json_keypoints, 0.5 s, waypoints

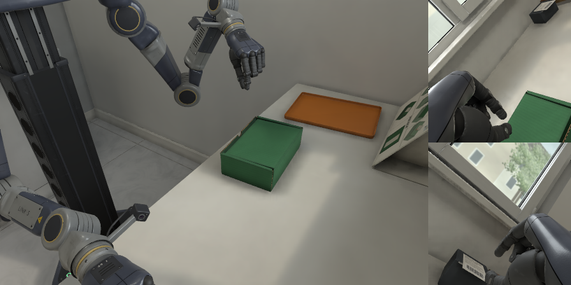R 658 -267 149, 81 -13 -58, 57 -8 82, 11, tips 16 28 123, 16 65 124, 6 44 73, -10 40 66, -21 39 59. L 425 288 231, 22 -13 -97, -84 48 -26, 0, tips 15 -36 125, 16 -57 125, 7 -43 74, -10 -40 66, -21 -39 60. Base. Camera 812 -355 565, -50 65 -57, 80 59 -4
{"right": {"points": [560.9, -251.7, 218.6, 648.6, -265.9, 136.4, 666.5, -268.6, 162.0], "thumb": [15.6, 27.9, 123.5], "index": [16.0, 64.8, 124.3], "middle": [6.4, 43.6, 73.4], "ring": [-10.0, 40.0, 65.6], "little": [-21.4, 38.9, 59.1]}, "left": {"points": [398.4, 303.7, 347.4, 416.8, 293.0, 228.9, 433.5, 283.3, 234.0], "thumb": [14.8, -35.9, 124.5], "index": [15.9, -57.0, 125.3], "middle": [6.6, -43.1, 73.8], "ring": [-9.6, -40.4, 65.7], "little": [-21.3, -39.1, 59.8]}, "base": [0.0, 0.0, 0.000]}

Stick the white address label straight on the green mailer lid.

{"right": {"points": [596.1, -275.3, 195.9, 686.8, -292.0, 117.0, 705.9, -295.4, 148.1], "thumb": [15.0, 24.9, 124.2], "index": [14.6, 69.2, 125.6], "middle": [6.4, 43.6, 74.5], "ring": [-10.0, 40.0, 66.3], "little": [-21.3, 38.9, 60.1]}, "left": {"points": [398.2, 303.9, 347.4, 416.4, 293.3, 228.8, 433.6, 283.3, 234.1], "thumb": [15.2, -36.0, 124.5], "index": [15.6, -57.2, 125.3], "middle": [6.6, -43.3, 73.1], "little": [-21.1, -39.1, 60.0]}}
